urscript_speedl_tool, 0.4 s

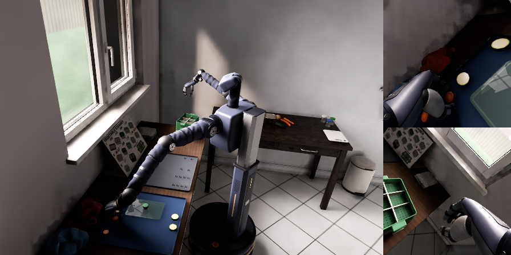R 15 829 2260, 0 100 0, -99 0 -16, 14, tips 15 32 125, 21 61 125, 4 61 126, -12 62 122, -28 63 109. L -348 1094 1059, 0 100 0, 95 0 -32, 23, tips 15 -20 124, 16 -73 125, 6 -43 75, -10 -40 66, -21 -39 59. Base. Camera 1119, 2 45 89, 100 -5 0

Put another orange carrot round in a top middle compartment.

speedl(in_tool([0.000, 0.000, 0.000, 0.00, 0.00, 0.00]), a=5) # right
rq_move(220) # right
set_thumb([0.000, 0.000, 0.000]) # right
set_index([0.000, 0.000, 0.000]) # right
set_middle([0.000, 0.000, 0.000]) # right
set_ring([0.000, 0.000, 0.000]) # right
set_little([0.000, 0.000, 0.000]) # right
speedl(in_tool([0.000, 0.001, 0.004, 0.00, 0.00, 0.00]), a=5) # left
rq_move(194) # left
set_thumb([0.000, 0.000, 0.000]) # left
set_index([0.000, 0.000, 0.000]) # left
set_middle([0.000, 0.000, 0.000]) # left
set_ring([0.000, 0.000, 0.000]) # left
set_little([0.000, 0.000, 0.000]) # left
set_base([0.000, 0.000, 0.000])
